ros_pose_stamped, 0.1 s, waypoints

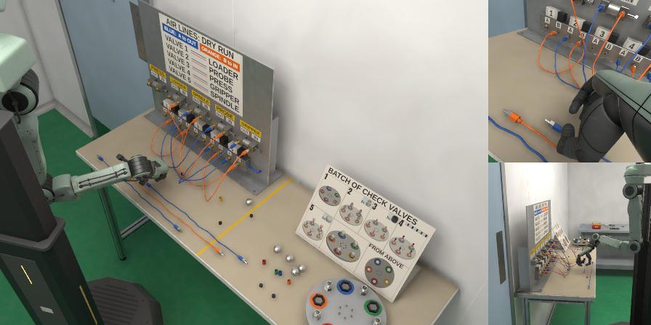R 366 -200 52, 8 33 -94, 93 -36 -5, 11, tips 22 35 129, 24 78 131, 8 53 89, -13 48 80. Base. Camera -844 -903 1464, 69 18 -70, 25 -97 0
pose: {position: {x: 0.3659, y: -0.1995, z: 0.0523}, orientation: {x: -0.815, y: -0.553, z: -0.129, w: 0.117}}
gripper: {position: 0.0107}
thumb: {thumb_x: 0.0219, thumb_y: 0.0354, thumb_z: 0.1288}
index: {index_x: 0.0236, index_y: 0.0777, index_z: 0.1309}
middle: {middle_x: 0.0076, middle_y: 0.0526, middle_z: 0.0894}
ring: {ring_x: -0.0132, ring_y: 0.0481, ring_z: 0.0797}
base: {forward: 0.0000, left: 0.0000, turn_left: 0.000}

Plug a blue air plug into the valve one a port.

pose: {position: {x: 0.3659, y: -0.1998, z: 0.0293}, orientation: {x: -0.815, y: -0.553, z: -0.129, w: 0.117}}
gripper: {position: 0.0104}
thumb: {thumb_x: 0.0220, thumb_y: 0.0351, thumb_z: 0.1288}
middle: {middle_x: 0.0075, middle_y: 0.0525, middle_z: 0.0885}
ring: {ring_x: -0.0132, ring_y: 0.0481, ring_z: 0.0798}
base: {forward: -0.0001, left: 0.0000, turn_left: -0.001}
